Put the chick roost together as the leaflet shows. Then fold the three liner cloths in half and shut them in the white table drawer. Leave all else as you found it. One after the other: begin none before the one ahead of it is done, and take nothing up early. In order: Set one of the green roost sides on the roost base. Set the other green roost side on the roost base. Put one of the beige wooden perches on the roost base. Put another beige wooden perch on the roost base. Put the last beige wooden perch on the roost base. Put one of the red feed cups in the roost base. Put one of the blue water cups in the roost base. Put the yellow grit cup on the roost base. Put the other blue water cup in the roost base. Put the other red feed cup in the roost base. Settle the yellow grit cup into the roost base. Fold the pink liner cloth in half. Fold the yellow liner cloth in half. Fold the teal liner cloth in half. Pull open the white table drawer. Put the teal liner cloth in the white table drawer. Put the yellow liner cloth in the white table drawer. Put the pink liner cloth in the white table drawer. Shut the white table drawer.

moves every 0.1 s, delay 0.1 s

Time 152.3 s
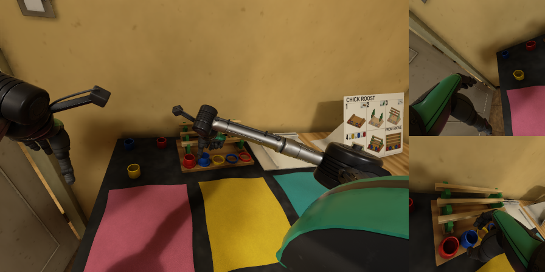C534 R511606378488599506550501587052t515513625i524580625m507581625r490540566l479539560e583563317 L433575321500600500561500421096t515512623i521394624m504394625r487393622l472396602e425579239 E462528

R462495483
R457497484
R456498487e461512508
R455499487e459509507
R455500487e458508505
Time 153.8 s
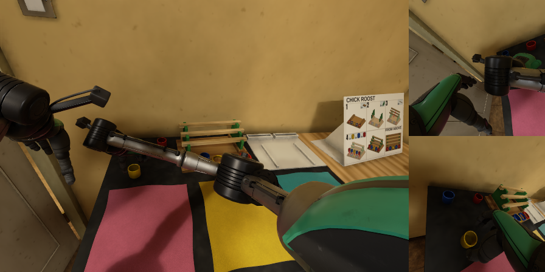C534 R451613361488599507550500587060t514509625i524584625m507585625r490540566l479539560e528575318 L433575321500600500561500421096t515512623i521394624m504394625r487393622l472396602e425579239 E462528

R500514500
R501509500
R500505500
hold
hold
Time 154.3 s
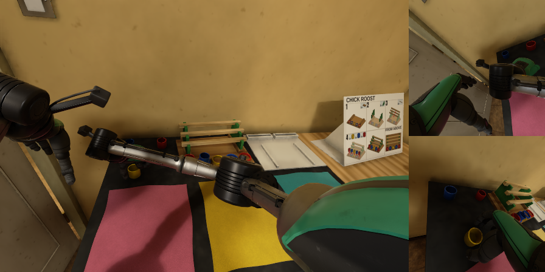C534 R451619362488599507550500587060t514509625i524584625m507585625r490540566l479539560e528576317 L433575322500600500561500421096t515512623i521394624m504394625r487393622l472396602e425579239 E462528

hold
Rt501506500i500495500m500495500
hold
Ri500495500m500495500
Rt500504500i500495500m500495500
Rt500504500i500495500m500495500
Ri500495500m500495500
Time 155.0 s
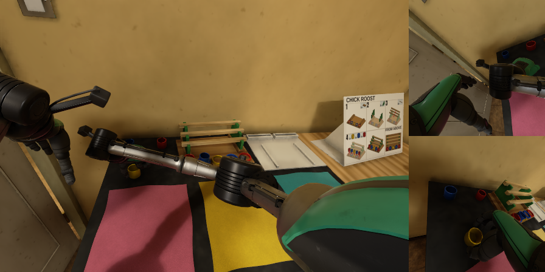C534 R451619361488599507550500587048t515515625i524578625m507579625r490540566l479539560e528576317 L433575321500600500561500421096t515512623i521394624m504394625r487393622l472396602e425579239 E462528

Rt500504500i500495500m500495500
Rt500504500i500495500m500495500
Rt500505500i500495500m500495500
Rt500501500i500495500m500495500
Rt500502500i500499500m500499500
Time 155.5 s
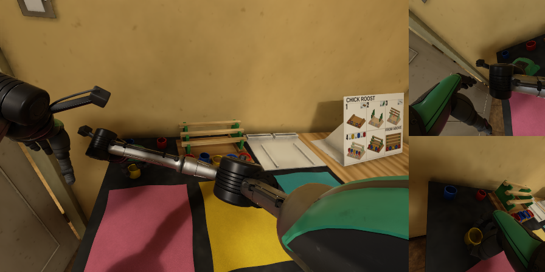C534 R451619362488599507550500587035t515520625i524570626m507570626r490540566l479539560e528576317 L433575321500600500561500421096t515512623i521394624m504394625r487393622l472396602e425579239 E462528

Rt500507498i499498499m500498499r500500499l500500499
Rt501513497i499497499m500497498r500500497l500500497
Rt501513497i499495499m500495498l501500497
Ri499494499r500500497
Rt500509499r500500497l501501497
Rt500507499i500495499m499496499r500500497
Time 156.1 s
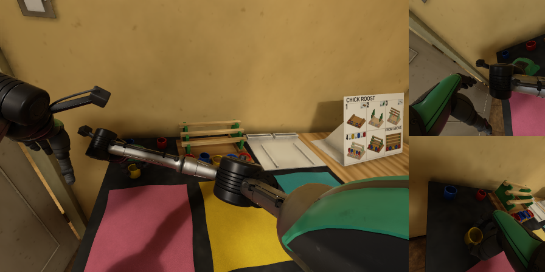C534 R451619362488599507550500587034t516522624i524571625m507571625r490540563l479539557e528576317 L433575321500600500561500421096t515512623i521394624m504394625r487393622l472396602e425579239 E462528

Rr500500497l500500498
Rr500500497l500500498
hold
hold
Rr500501499l500501499
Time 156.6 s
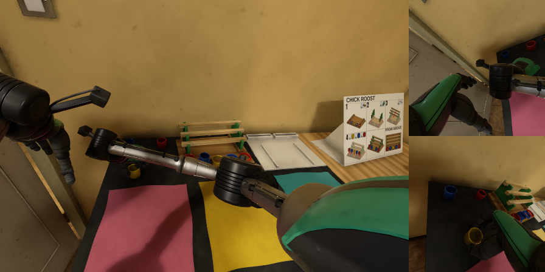C534 R451619361488599507550500587034t515521624i524571625m506570625r490540559l479540553e528576317 L433575321500600500561500421096t515512623i521394624m504394625r487393622l472396602e425579239 E462528

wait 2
R500495499r499501499l500501499
R500489499
R500482500
R501478500500500499500r500501499
R508476500
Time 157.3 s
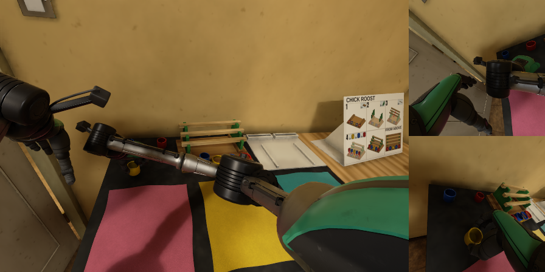C534 R451614361488599507550500587034t515521624i524571625m506570625r490541557l478542551e528575318 L433575321500600500561500421096t515512623i521394624m504394625r487393622l472396602e425579239 E462528

R517476501
R528478502
R537481504t500509498i499495499r500501499e533496510
R543489507t500511498m500495499e540497508
R545494511t500512498i499494499e542497505
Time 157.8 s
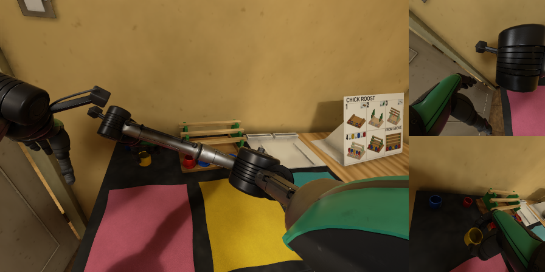C534 R464603363488599507550500587034t515521624i524571625m506570625r490542556l478542551e537573321 L433575321500600500561500421096t515512623i521394624m504394625r487393622l472396602e425579239 E462528

R545498512e543497502
R545499511e543496500
R546499510t501509498i499495499e543495498
R546499510t501507499m500496499e543492496
R545500511e542489495
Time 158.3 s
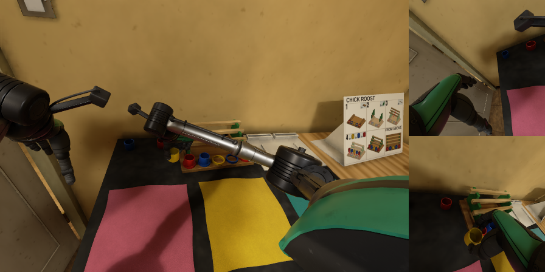C534 R487602368488599507550500587034t515522624i523571625m506570625r490543556l478542551e559571322 L433575321500600500561500421096t515512623i521394624m504394625r487393622l472396602e425579239 E462528

R545500512
R545500512t500508499i500496499
R545500512
R546501511
R545502512
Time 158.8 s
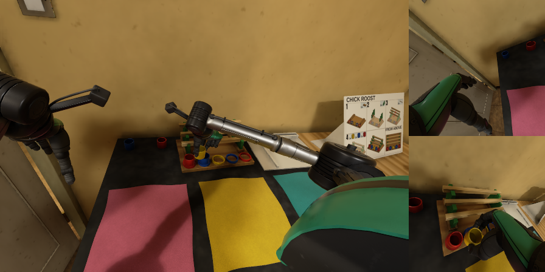C534 R510602374488599507550500587034t515521625i524570625m506570625r490543556l478542551e581564318 L433575321500600500561500421096t515512623i521394624m504394625r487393622l472396602e425579239 E462528

R540508515500501500500
R532516518
R521519516
R511516511500500500500
R504511506t501510498i499495499
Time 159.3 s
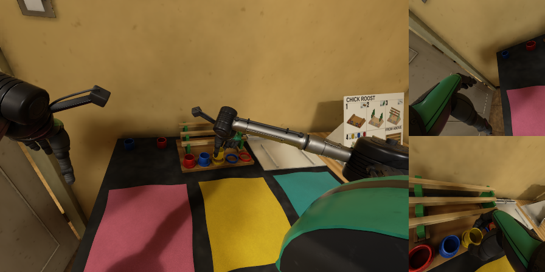C534 R527609382488599507550500586034t515521625i524570625m506570625r490543556l478542551e593555313 L433575321500600500561500421096t515512623i521394624m504394625r487393622l472396602e425579239 E462528

R501507502t500509499i500496500
hold
Ri500496499
hold
hold
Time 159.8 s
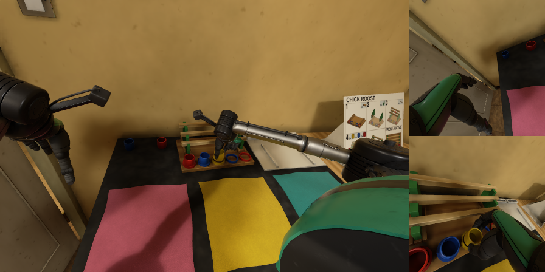C534 R527611383488599507550500586034t515521625i524570625m506570625r490543556l478542551e593556313 L433575321500600500561500421096t515512623i521394624m504394625r487393622l472396602e425579239 E462528

R500501500
R500502500500499501500
R500503499
R500503499
R500504500
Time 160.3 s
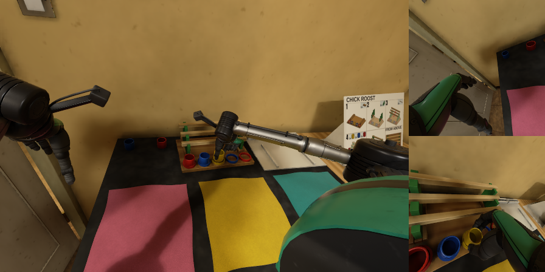C534 R527612383487599507550501587034t515521625i524570625m506570625r490543556l478542551e593556312 L433575321500600500561500421096t515512623i521394624m504394625r487393622l472396602e425579239 E462528

R500504500
R500504500
R500504499
R500505499t502509498i499496499
R500499500t502511498i499495499m500495498
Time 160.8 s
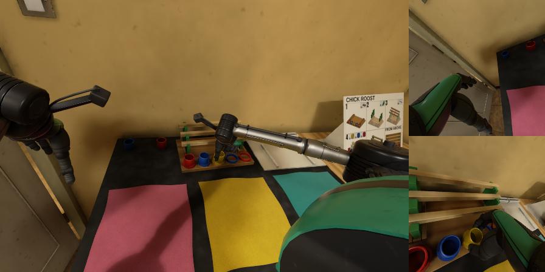C534 R527614383487599507550500587034t514522625i524570625m506570625r490543556l478542551e593557313 L433575321500600500561500421096t515512623i521394624m504394625r487393622l472396602e425579239 E462528

hold
Rt502510498i499494499
hold
hold
hold
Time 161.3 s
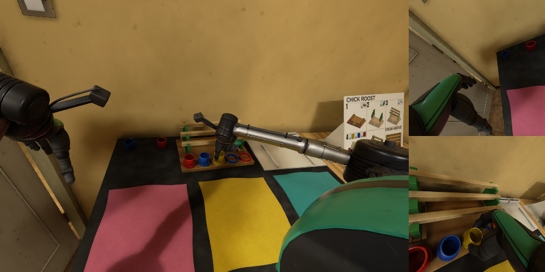C534 R527614383487599507550500587034t516522625i523571625m506570625r490543556l478542551e593556312 L433575321500600500561500421096t515512623i521394624m504394625r487393622l472396602e425579239 E462528

Rt500506499i500497499m500498499
R500501500t500501500i500499500m500499500
Rt500499500i500501500m500501500
Rt500499500i500502500m500502500
Rt500498500i500502500m500502500
Rt500497500i500503500m500503500
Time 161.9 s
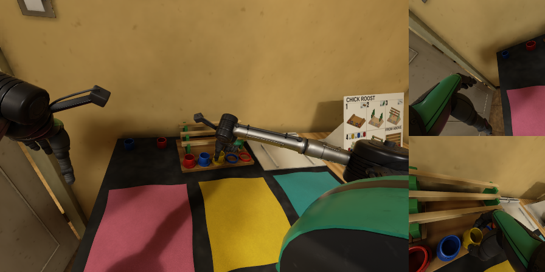C534 R527614383487599507550500587037t515520625i524572625m506571625r490543556l478542551e593557312 L433575321500600500561500421096t515512623i521394624m504394625r487393622l472396602e425579239 E462528

Rt500495500i500505500m500506500r500498502l500499502
Rr500498506l500498505
Rt500498500r500500505l500499504
Rr500500503
Rr500500502l500500502
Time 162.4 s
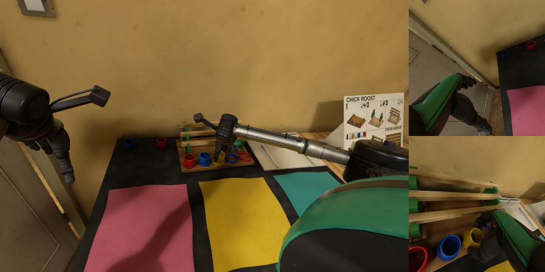C534 R527614383487599507550501587047t515515625i524578625m506578625r490541561l478540555e593557312 L433575321500600500561500421096t515512623i521394624m504394625r487393622l472396602e425579239 E462528

R500497500r500500502
R500494499r500500502
R500490499r500500502l501500502
R500488499r500500502
R500487499
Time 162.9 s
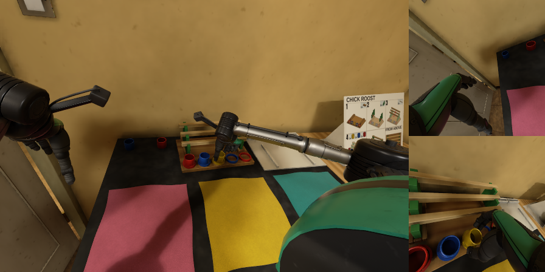C534 R527612383487599507550501587048t515515625i524578625m506578625r490541564l478540557e594556312 L433575321500600500561500421096t515512623i521394624m504394625r487393622l472396602e425579239 E462528

R501487499r500499501l500500501
R500489499r500499501l500499501
R500492500
R499496500
R500498500
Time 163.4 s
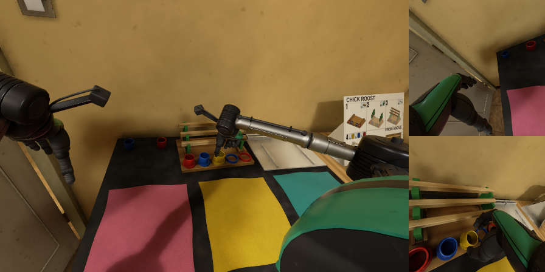C534 R527607383487599507550500587048t515515625i524578625m506578625r490540566l479539559e594554312 L433575321500600500561500421096t515512623i521394624m504394625r487393622l472396602e425579239 E462528

hold
hold
R493499494501499501500t500495500i500506500m500506500
R483497488501497501500t500494500i500507500
R471496483501495502500
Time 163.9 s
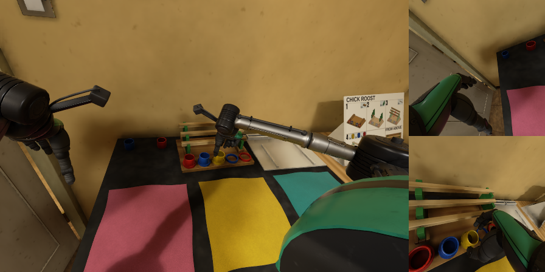C534 R525606381486599507549500587053t515513625i524581625m506581625r490540566l479539559e594554312 L433575321500600500561500421096t515512623i521394624m504394625r487393622l472396602e425579239 E462528

R462495482502494502500
R456496485502493503500
R454497489502492503500
R453499491502492503500
R453499491502492503500e471517509
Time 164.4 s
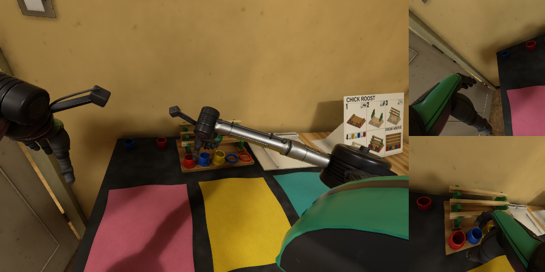C534 R505604374481598508538499593060t515509625i524585625m506584625r490540566l479539559e586563316 L433575321500600500561500421096t515512623i521394624m504394625r487393622l472396602e425579239 E462528

R453499491502492503500
R454498491502493503500
R454498491502493503500
R454498493503492503500
R456499503503492503500
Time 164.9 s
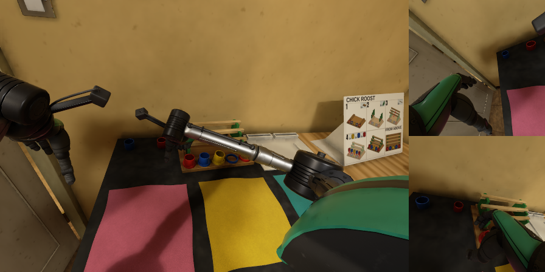C534 R480603370476597509525498597060t515509625i524585625m506584625r490540566l479539559e570571319 L433575321500600500561500421096t515512623i521394624m504394625r487393622l472396602e425579239 E462528

R459500515502493503500
R460502524502494503500e467500505
R460503526502494503500
R461502526503493503500
R461501526503493503500
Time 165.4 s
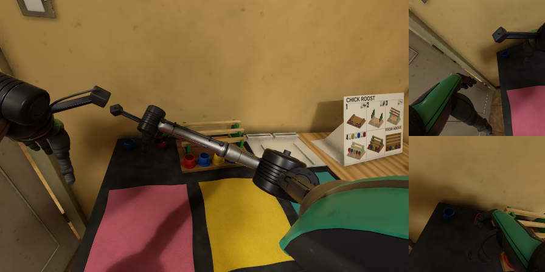C534 R459604378471595508513495599060t515509625i524585625m506584625r490540566l479539559e552574322 L433575321500600500561500421096t515512623i521394624m504394625r487393622l472396602e425579239 E462528

R461500527503494503500
R461502527502494503500
R465509529502496502500
R471516529501498502500
R480520523
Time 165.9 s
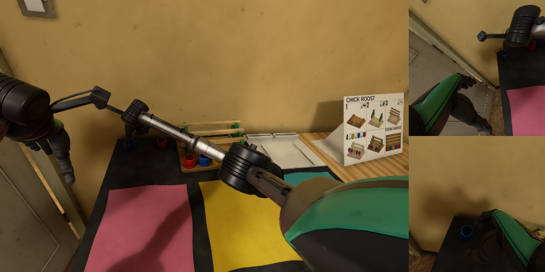C534 R439607392467594508503493600060t515509625i524585625m506584625r490540566l479539559e531570321 L433575321500600500561500421096t515512623i521394624m504394625r487393622l472396602e425579239 E462528

R489520516501500501500
R496519509
R500518504
R501515501
R501511501
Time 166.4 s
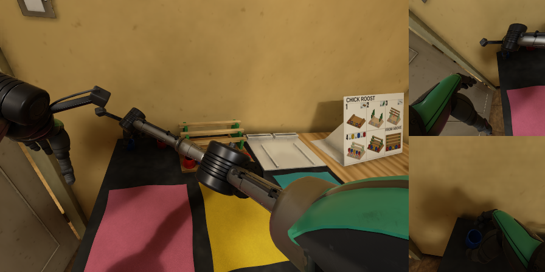C534 R434617398466594508503492600060t515509625i524585625m506584625r490540566l479539559e518568318 L433575321500600500561500421096t515512623i521394624m504394625r487393622l472396602e425579239 E462528

R501505500
hold
hold
R500500500
hold
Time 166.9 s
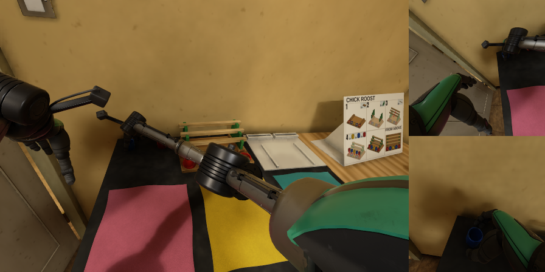C534 R434619398466594508503492600060t515509625i524585625m506584625r490540566l479539559e518569317 L433575321500600500561500421096t515512623i521394624m504394625r487393622l472396602e425579239 E462528

hold
Rt500504500i500497500m500497500
Rt500506500i500495500m500495500
Ri500495500
Rt500504500i500495500m500495500
Rt500504500i500495500m500495500
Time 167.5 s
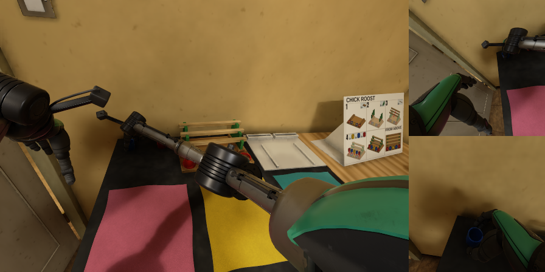C534 R434619398466594508503492600051t515514625i524580625m506580625r490540566l479539559e518568317 L433575321500600500561500421096t515512623i521394624m504394625r487393622l472396602e425579239 E462528

Rt500504500i500495500m500495500
Rt500504500i500496500m500495500
Rt500504500i500496500m500495500
Rt500504500i500496500m500495500
Rt500505500i500496500m500495500
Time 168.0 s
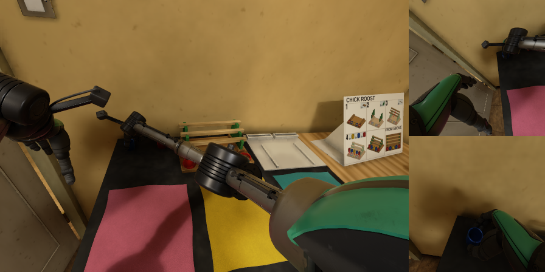C534 R434619398466594508503492600038t515520625i524573625m506572625r490540566l479539559e518568317 L433575321500600500561500421096t515512623i521394624m504394625r487393622l472396602e425579239 E462528

Rt500500499i500499500m501500500
Rt500505499m500499499
Rt501510498i500497499m500497498r500500498l500501498
Rt501513498i499495499m500494498r500500497l501500497
Rl501501497
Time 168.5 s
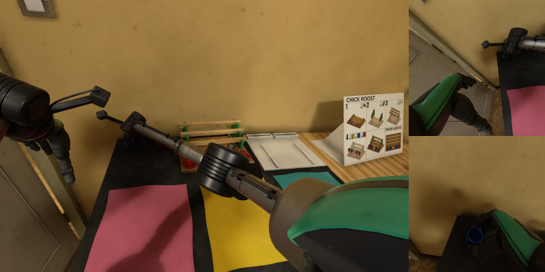C534 R434619398466594508503492600035t515522624i524572625m506571625r490540565l478539558e518568317 L433575321500600500561500421096t515512623i521394624m504394625r487393622l472396602e425579239 E462528

Rr500500497l501501497
Rr500500497
Rr500500497l500500498
Rr500500497l500500498
hold
Rr500501497l500501498
hold
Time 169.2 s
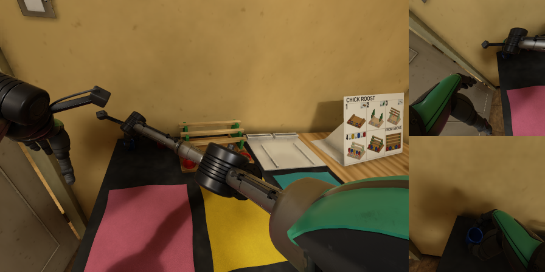C534 R434619398466594508503492600034t515522624i523572625m506571625r490540559l479540553e518568317 L433575321500600500561500421096t515512623i521394624m504394625r487393622l472396602e425579239 E462528

hold
R500495500r499501499l500501499
R500489500
R500482501
R502478500r500502499e507493507
